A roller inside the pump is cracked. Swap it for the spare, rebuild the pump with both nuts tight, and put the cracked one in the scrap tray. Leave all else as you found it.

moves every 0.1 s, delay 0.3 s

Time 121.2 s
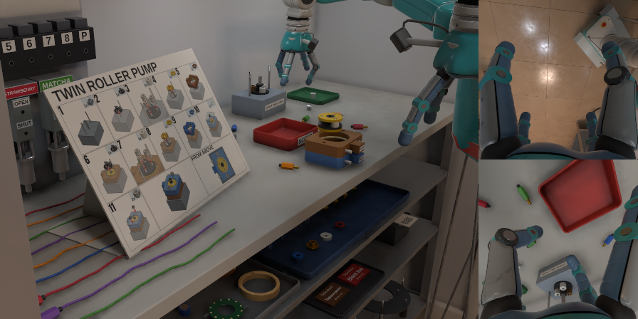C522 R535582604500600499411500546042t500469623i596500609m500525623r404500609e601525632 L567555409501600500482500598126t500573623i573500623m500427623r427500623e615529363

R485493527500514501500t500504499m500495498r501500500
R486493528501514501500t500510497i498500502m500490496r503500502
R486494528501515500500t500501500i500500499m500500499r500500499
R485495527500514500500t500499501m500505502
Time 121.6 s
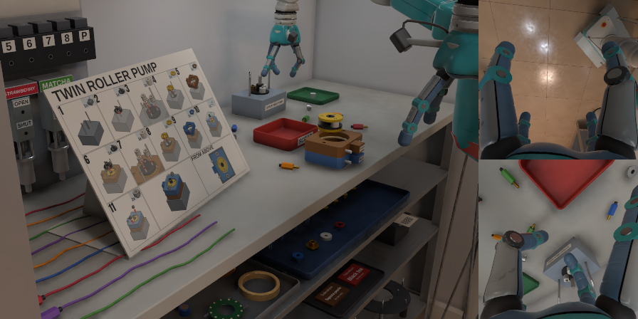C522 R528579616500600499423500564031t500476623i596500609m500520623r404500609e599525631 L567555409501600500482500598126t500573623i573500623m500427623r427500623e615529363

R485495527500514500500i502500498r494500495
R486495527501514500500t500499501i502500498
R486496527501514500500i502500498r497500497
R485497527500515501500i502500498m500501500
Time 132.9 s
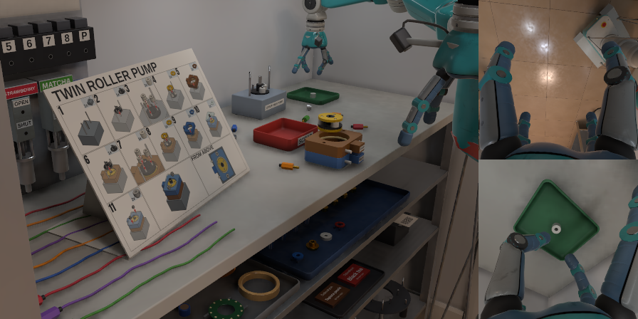C522 R560600688501600499429501570032t500477624i596500608m500522623r404500609e607532636 L567555409501600500482500598126t500573623i573500623m500427623r427500623e615529363

hold
hold
R502501497
R503504495
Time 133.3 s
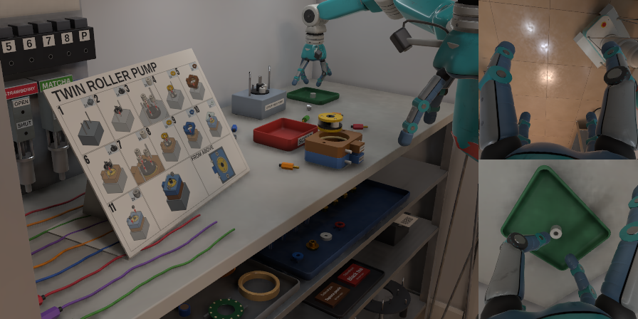C522 R560605689500600500428500570032t500477624i596500608m500522623r404500609e606533636 L567555409501600500482500598126t500573623i573500623m500427623r427500623e615529363

R502514497
R502523499
R501521500
R500512500
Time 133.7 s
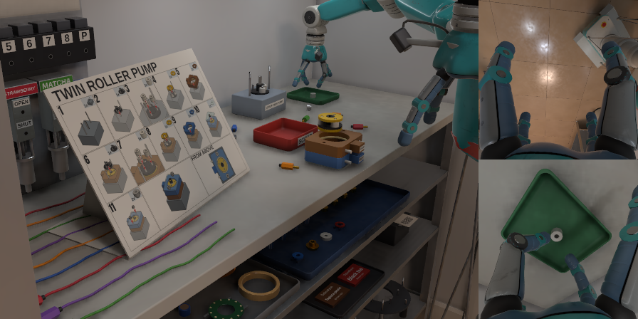C522 R561607687500600500428500570032t500477624i596500608m500522623r404500609e607533636 L567555409501600500482500598126t500573623i573500623m500427623r427500623e615529363

R501504500
R501501500
hold
Rt500500499
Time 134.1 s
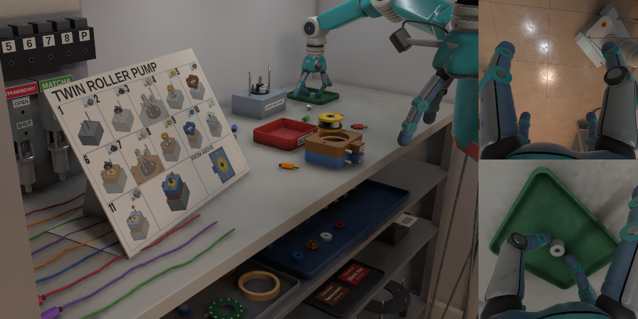C522 R561615687500600500428500570032t500477624i596500608m500522623r404500609e605536636 L567555409501600500482500598126t500573623i573500623m500427623r427500623e615529363

hold
hold
hold
hold
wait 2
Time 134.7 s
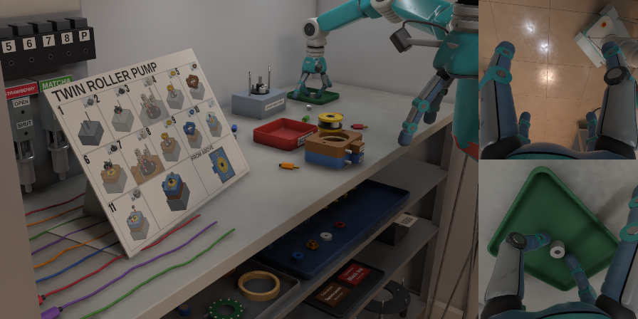C522 R561615687500600500428500570031t500477623i596500608m500522623r404500609e605536636 L567555409501600500482500598126t500573623i573500623m500427623r427500623e615529363

Rt500503500m500497500
Rt500508500m500492500
R501500500t500501500i498500502m500497499r502500501
Rt500501500m500496499r503500503
Rt500501499i497500503m500497499r504500503
Rt500502500i496500503r503500503
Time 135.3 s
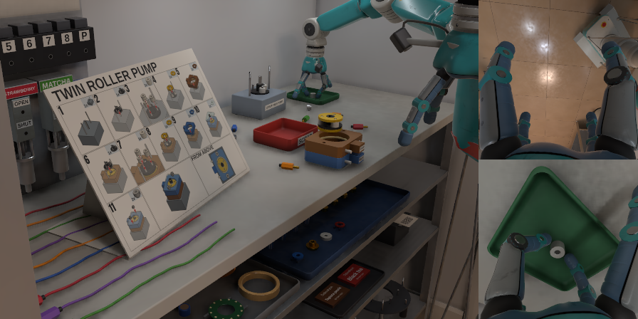C522 R561615687500600500428500570023t500482623i596500608m500518623r404500609e605536636 L567555409501600500482500598126t500573623i573500623m500427623r427500623e615529363

Ri496500503r503500502
Rr502500502
Rm500499500r501500501
Ri499500501r501500501
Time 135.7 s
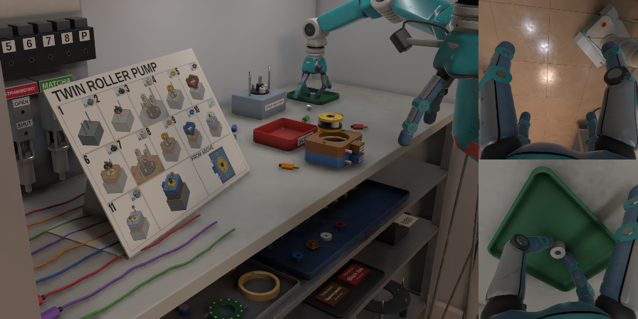C522 R561616687500600500428500570019t500483622i592500612m500515622r408500612e605536636 L567555409501600500482500598126t500573623i573500623m500427623r427500623e615529363

Rr499500499
Rt500501500
Rm500499500
Rr501500500
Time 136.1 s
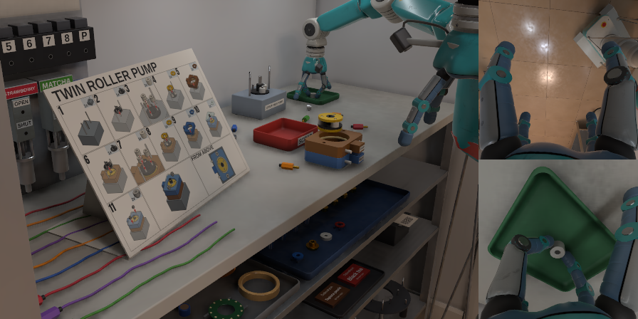C522 R561615687500600500428500570018t500483622i590500613m500515622r409500613e605536636 L567555409501600500482500598126t500573623i573500623m500427623r427500623e615529363

hold
R500498500r502500501
R500491500t500501500
R500482500m500498500
R498469499
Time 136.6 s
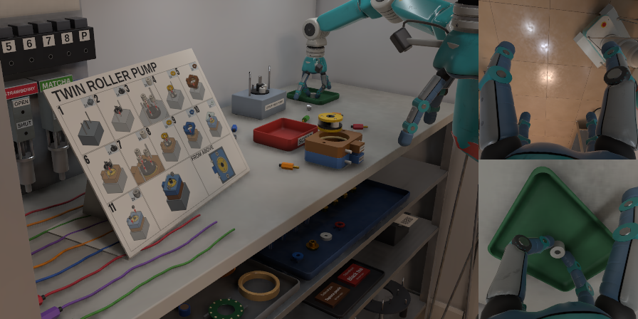C522 R561615687500600500428500570017t500484623i590500614m500515622r410500613e605536636 L567555409501600500482500598126t500573623i573500623m500427623r427500623e615529363

R495459496500502500500t500502499m500498499
R488454491500504500500m500498499
R481453486500506499500
R475456481500508499500
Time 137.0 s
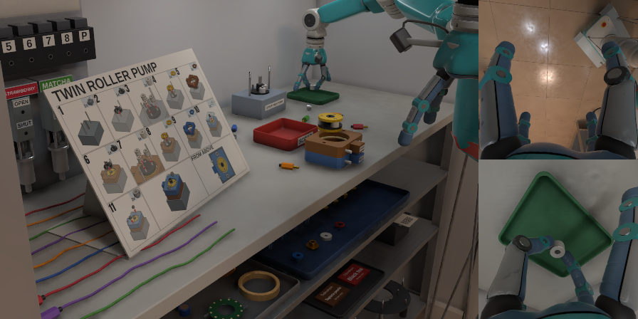C522 R560604686500600500429500570017t500484623i590500614m500514623r410500613e608531636 L567555409501600500482501598126t500573623i573500623m500427623r427500623e615529363

R469462477500509500500m500498499
R465469474500510500500e480494490
R462474471500511500500
R459479469500512500500
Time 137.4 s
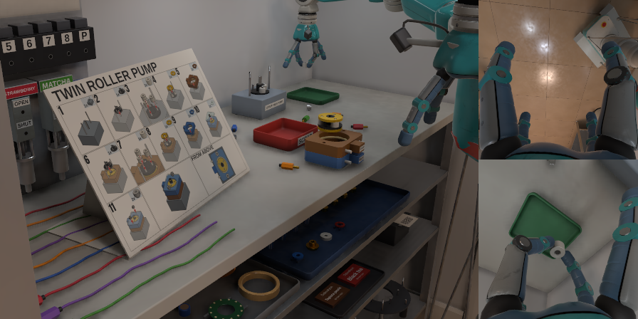C522 R549585679500600500437500578016t500484622i590500614m500514622r410500613e606528635 L567555409501600500482501598126t500573623i573500623m500427623r427500623e615529363

R459485469500512500500
R458490469500512501500
R458494468500513501500
R459500469500513500500
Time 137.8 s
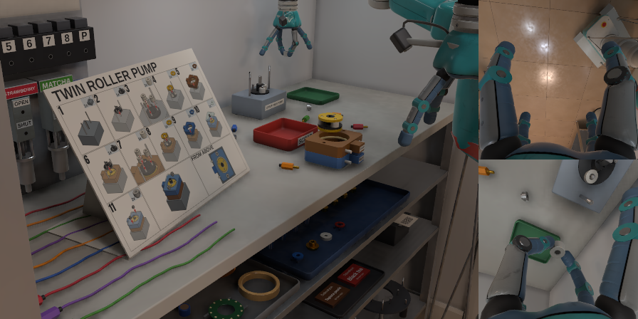C522 R532576666501600500452500588016t500484622i590500614m500514622r410500613e593527628 L567555409501600500482500598126t500573623i573500623m500427623r427500623e615529363

R462505472501511500500
R473512479501508500500
R485518488500505500500
R495525496
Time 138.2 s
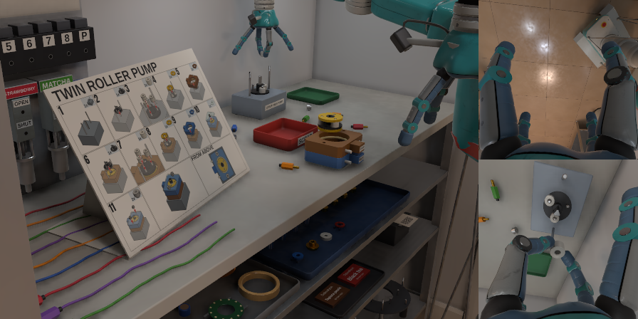C522 R514576652500600500469500595016t500484622i590500614m500514622r410500613e576531616 L567555409501600500482500598126t500573623i573500623m500427623r427500623e615529363

R499529500500500501500
R501527501
R501521500
R501512500
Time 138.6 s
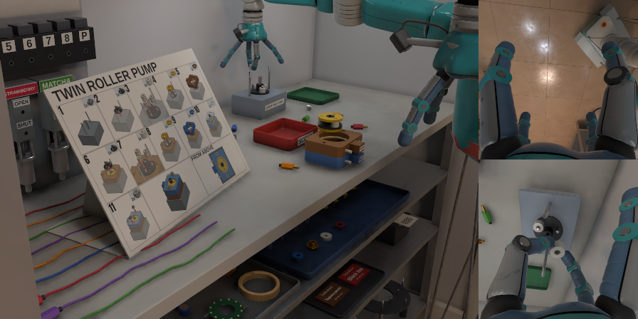C522 R510587649500600500473500596016t500484622i590500614m500514622r410500613e573536614 L567555409501600500482500598126t500573623i573500623m500427623r427500623e615529363

hold
hold
hold
hold
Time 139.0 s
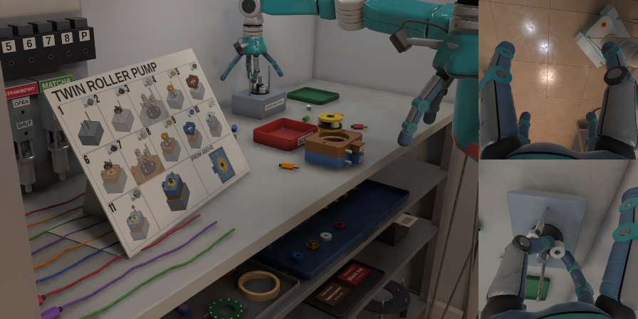C522 R510594649500600500473500596016t500484622i590500614m500514622r410500613e574539616 L567555409501600500482500598126t500573623i573500623m500427623r427500623e615529363

hold
R501497500
hold
hold
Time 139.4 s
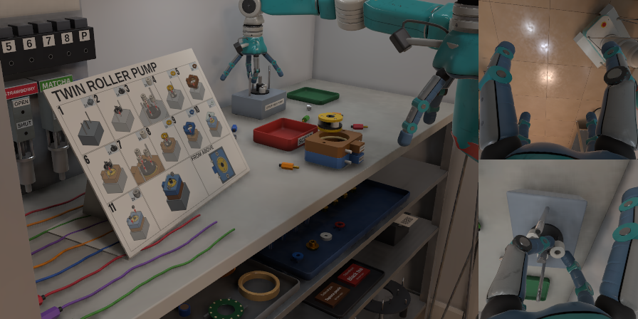C522 R510593649500600500473500596016t500484622i590500614m500514622r410500613e574539616 L567555409501600500482500598126t500573623i573500623m500427623r427500623e615529363

hold
R501500501
R501502502
R501504502
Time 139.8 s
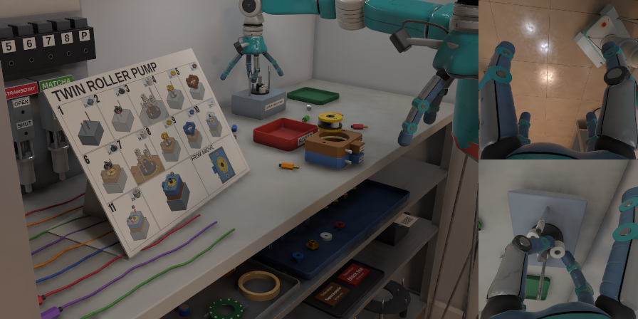C522 R510593649500600500473500596016t500484622i590500614m500514622r410500613e574538616 L567555409501600500482500598126t500573623i573500623m500427623r427500623e615529363

R501505501
R501505500
R501505500
R501503500t500501500m500498499
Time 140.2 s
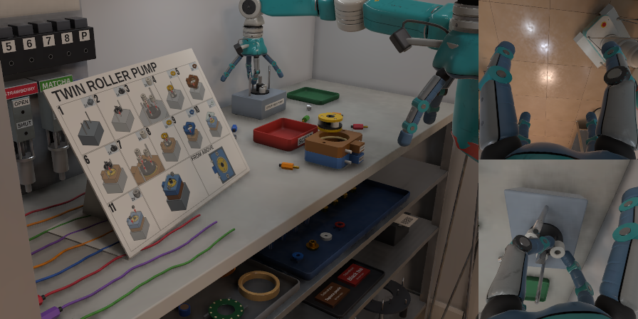C522 R510595650500600500473500596016t500484622i590500614m500514622r410500613e574540616 L567555409501600500482500598126t500573623i573500623m500427623r427500623e615529363

hold
hold
R501502500
R501505500
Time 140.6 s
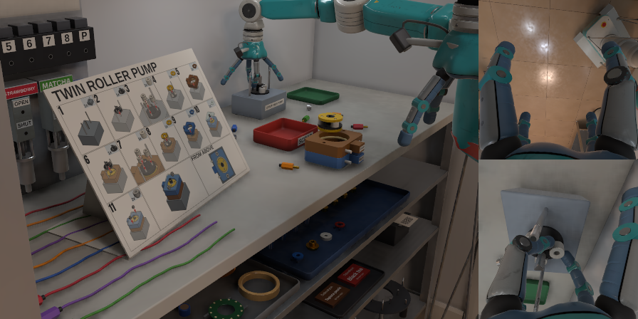C522 R510597650500600500473500596016t500484623i590500614m500514622r410500613e574540616 L567555409501600500482500598126t500573623i573500623m500427623r427500623e615529363

R501507500
R501506500
R501503500
hold
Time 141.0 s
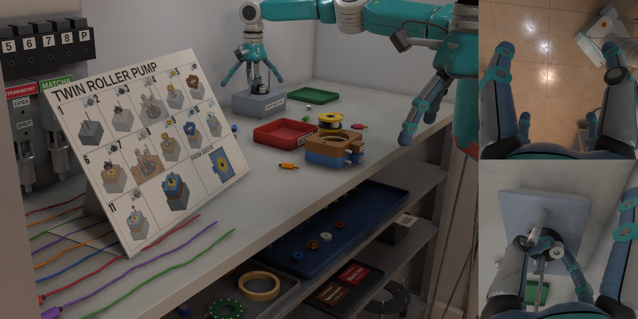C522 R510599650500600500473500596016t500484623i590500614m500514622r410500613e574541616 L567555409501600500482500598126t500573623i573500623m500427623r427500623e615529363

hold
hold
Rm500499500
Rt500499500m500501500
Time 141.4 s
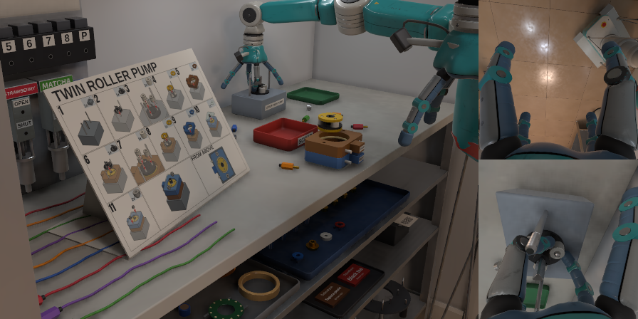C522 R510600649500600500473500596015t500485622i590500614m500514622r410500613e574542617 L567555409501600500482500598126t500573623i573500623m500427623r427500623e615529363

Rt500497500m500502500
Rt500496500m500504500
Rt500495500m500505500
Rt500493501i503500498m500507501r497500498
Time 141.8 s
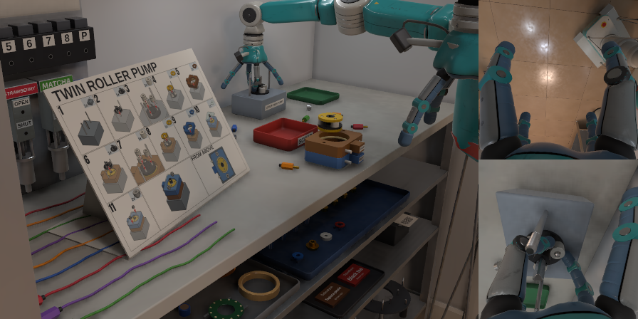C522 R510600649500600500473500596017t500484622i590500614m500515622r410500613e574542617 L567555409501600500482500598126t500573623i573500623m500427623r427500623e615529363

Rt500492502i505500496m500508501r495500497
Rt500493502m500505501r495500497
R500500500t500493502i503500497m500502500r497500497
Rt500494502i503500497
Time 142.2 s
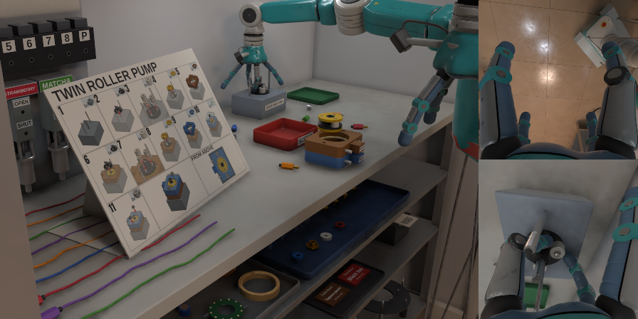C522 R510600650500600500473500596027t500480622i593500611m500521623r408500612e574542617 L567555409501600500482500598126t500573623i573500623m500427623r427500623e615529363

Rt500494502r498500498
Rt500495503r498500498
R500499499m500500501r498500498
R500493499r498500498
R500485500t500495502r498500498
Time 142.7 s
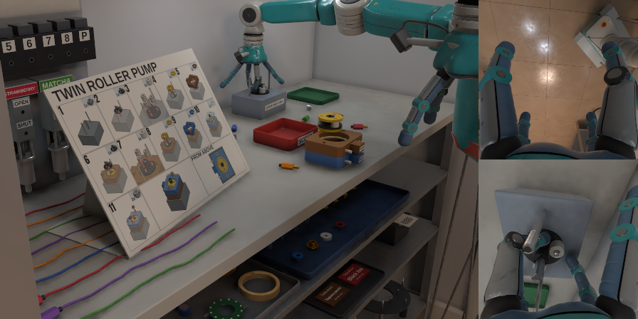C522 R510600650500600500473500596032t500477622i593500611m500523623r407500611e574542616 L567555409501600500482500598126t500573623i573500623m500427623r427500623e615529363

R501473500500500500500t500501500r496500496
R501464500t500504499
R501460501t500504498
R500463500
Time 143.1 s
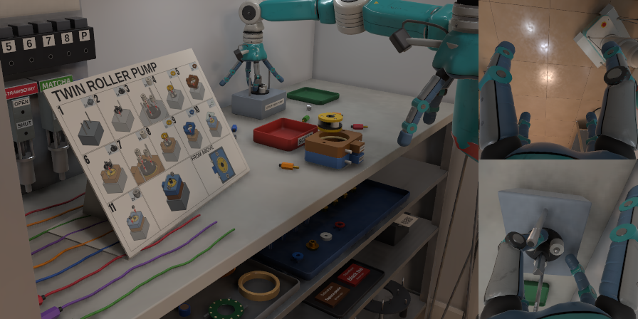C522 R510596650500600500473500596037t500473625i593500611m500523624r408500612e574539616 L567555409501600500482500598126t500573623i573500623m500427623r427500623e615529363

R500477499t500501499
R501491500
hold
R501499500
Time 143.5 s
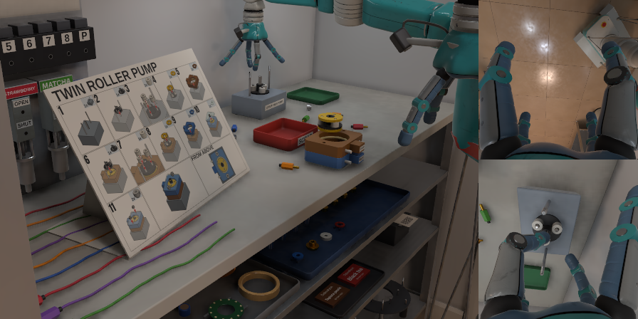C522 R510580650500600500473500596033t500477623i594500611m500523624r408500612e571535612 L567555409501600500482500598126t500573623i573500623m500427623r427500623e615529363

hold
hold
R507491502500503500500
R514485502500506500500
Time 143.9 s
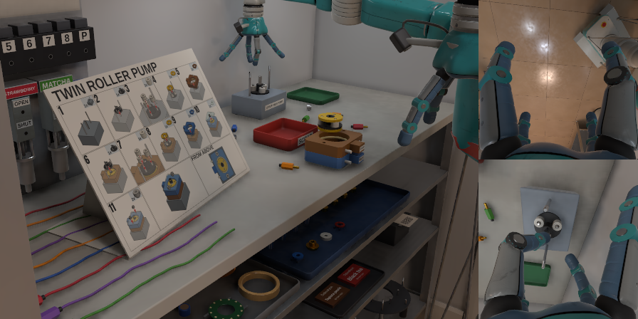C522 R510580649500600500473500596032t500477623i594500611m500523624r408500612e571534612 L567555409501600500482500598126t500573623i573500623m500427623r427500623e615529363

R524487503500509500500
R532492504500512500500
R537495504500514500500
R541498503499516500500
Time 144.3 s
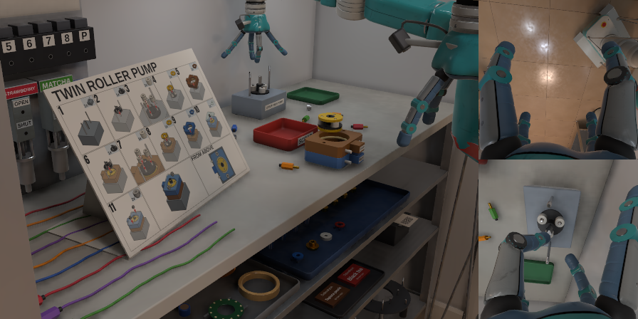C522 R514576650500600500479500598032t500477623i594500611m500523624r408500612e580529620 L567555409501600500482500598126t500573623i573500623m500427623r427500623e615529363

R545501503499517501500
R546504504500518500500
R545507504500518500500
R542509504499517500500
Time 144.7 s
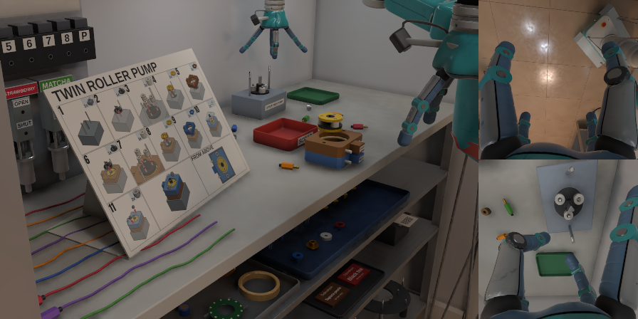C522 R530575652500600500501500600032t500477623i594500611m500523624r408500612e602525632 L567555409501600500482500598126t500573623i573500623m500427623r427500623e615529363

R535511503499514500500
R522514502500508500500
R511519501500504500500
R504526501
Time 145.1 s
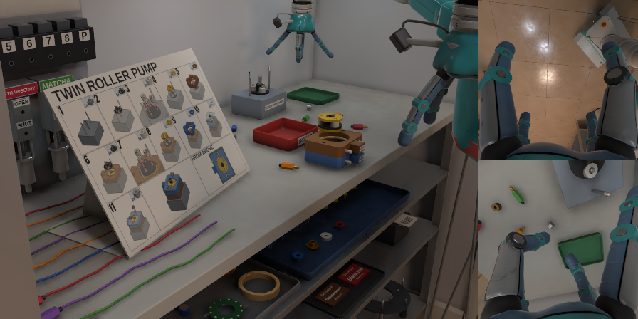C522 R549579653500600500527500596032t500477623i594500611m500523624r408500612e620523637 L567555409501600500482500598126t500573623i573500623m500427623r427500623e615529363

R501530501
R500531500
R501529500
R501524500
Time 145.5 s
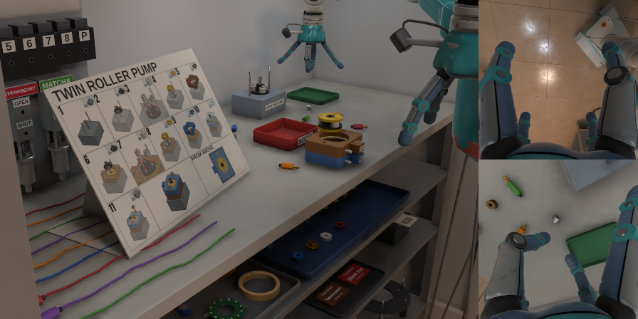C522 R553589654500600500533500594032t500477623i594500611m500523624r408500612e622524637 L567555409501600500482500598126t500573623i573500623m500427623r427500623e615529363

R501517500
hold
hold
hold
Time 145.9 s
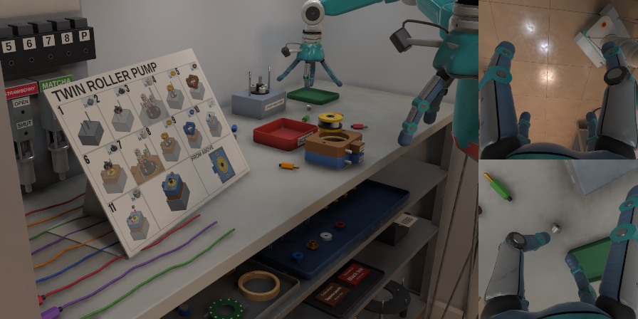C522 R553601654500600500533500594032t500477623i594500611m500523624r408500612e619525637 L567555409501600500482500598126t500573623i573500623m500427623r427500623e615529363

R500500499
R500504497
R501512498
R501520499
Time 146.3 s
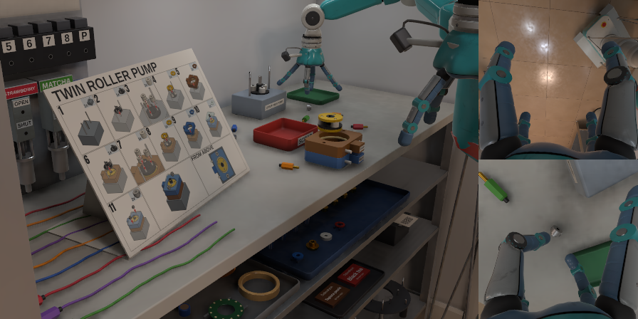C522 R553602654500600500533500594032t500477623i594500611m500523624r408500612e619525637 L567555409501600500482500598126t500573623i573500623m500427623r427500623e615529363

R501523500
R501523500
R501517500
R500511500
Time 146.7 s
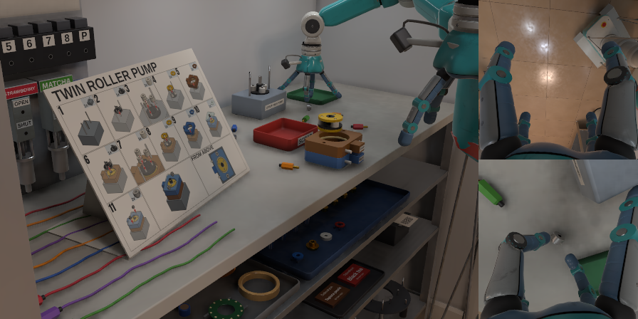C522 R553610653500600500533500594032t500477623i594500611m500523624r408500612e616526637 L567555409501600500482500598126t500573623i573500623m500427623r427500623e615529363

R500505501500500500500
R501501500
hold
Rm500501500
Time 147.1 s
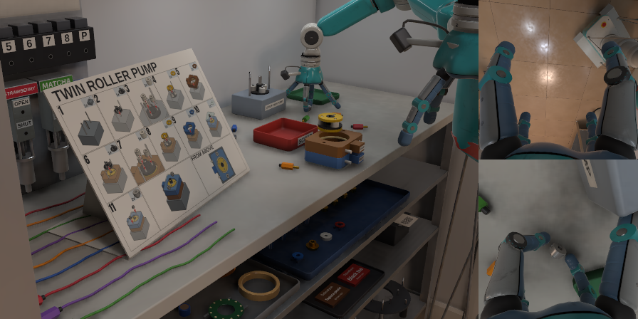C522 R553616653500600500533500594032t500477623i594500611m500523623r408500612e614528637 L567555409501600500482500598126t500573623i573500623m500427623r427500623e615529363

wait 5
Rt500508500m500493500
Rt500503500i503500498m500497499
Rt500504498i501500499m500492497r498500498
Rt500504498i498500502m500492497r501500500
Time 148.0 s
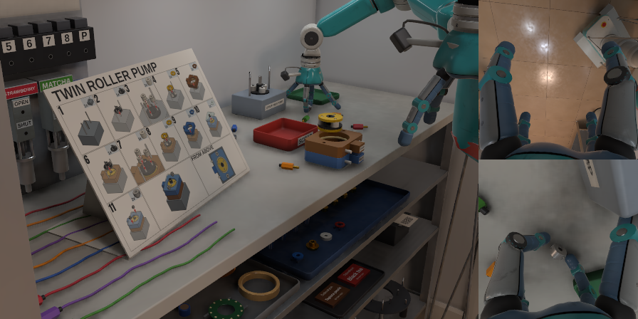C522 R553616653500600500533500594030t500479623i594500611m500522623r408500612e614528637 L567555409501600500482500598126t500573623i573500623m500427623r427500623e615529363

Ri496500504r501500501
Rt500502502i502500498m500499502r495500495
Rt500499501m500501501
Rt500501499i502500498m500497498r497500497
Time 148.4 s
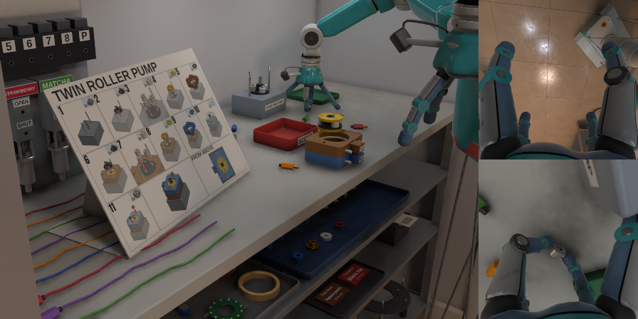C522 R553616653500600500533500594017t500484622i593500611m500515621r411500614e614528637 L567555409501600500482500598126t500573623i573500623m500427623r427500623e615529363

Ri499500501r500500499
Rt500504498i498500502m500494498r501500501
Ri498500501m500496499
Rt500504499i498500501r500500499
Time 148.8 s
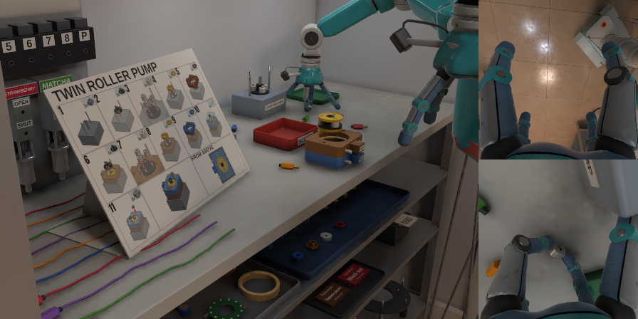C522 R553616653500600500533500594017t500483622i592500613m500514621r410500614e614528637 L567555409501600500482500598126t500573623i573500623m500427623r427500623e615529363

Ri498500501r501500500
R500497500i496500503m500495498r501500501
R500492500i495500503r505500503
R501485500r505500503
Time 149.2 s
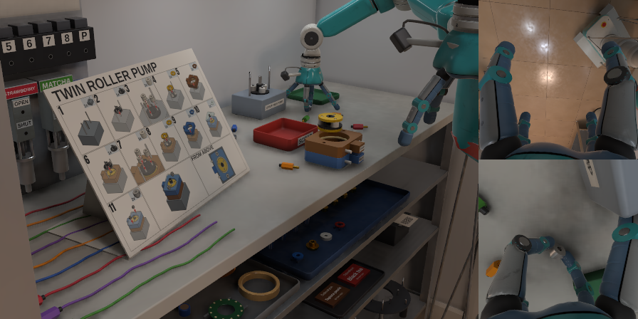C522 R553616653500600500533500594016t500484622i589500614m500514622r412500615e614528637 L567555409501600500482500598126t500573623i573500623m500427623r427500623e615529363

R501479500r502500501
R500476500i498500501r502500501
R500476500
R501476500
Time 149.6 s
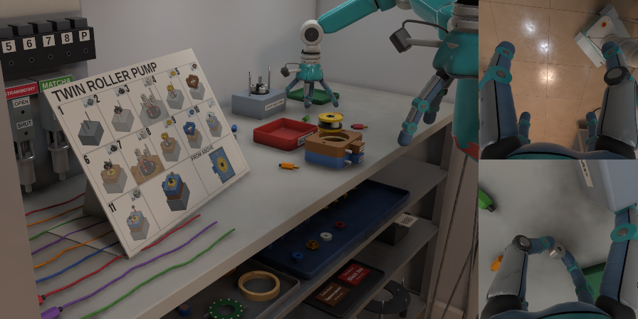C522 R553611653500600500533500594016t500484622i584500618m500514622r416500617e616526637 L567555409501600500482500598126t500573623i573500623m500427623r427500623e615529363

R500476500
R500481500
hold
R501497500
